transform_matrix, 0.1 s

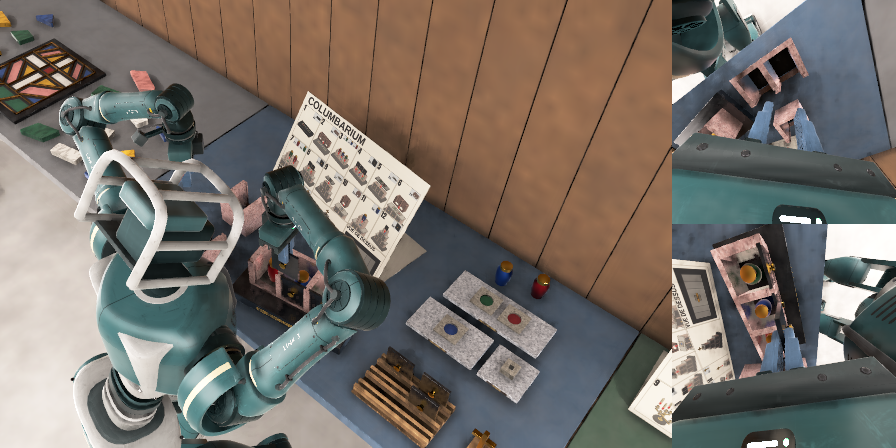R 289 -3 210, 0 0 -100, -91 -40 0, 5. L 216 304 221, 0 0 -100, 49 87 0, 31. Base. Camera -144 -752 1308, 39 53 -75, 83 -56 4
right matrix: 0.404 -0.915 0.001 0.289 -0.915 -0.404 -0.003 -0.003 0.003 0.000 -1.000 0.210; gripper: 0.005
left matrix: -0.874 0.487 -0.002 0.216 0.487 0.874 0.000 0.304 0.001 -0.001 -1.000 0.221; gripper: 0.031
base: 0.000 0.000 0.000

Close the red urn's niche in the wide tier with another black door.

right matrix: 0.420 -0.907 0.001 0.280 -0.907 -0.420 -0.003 0.032 0.003 0.000 -1.000 0.210; gripper: 0.000
left matrix: -0.874 0.487 -0.002 0.216 0.487 0.874 -0.001 0.304 0.001 -0.002 -1.000 0.221
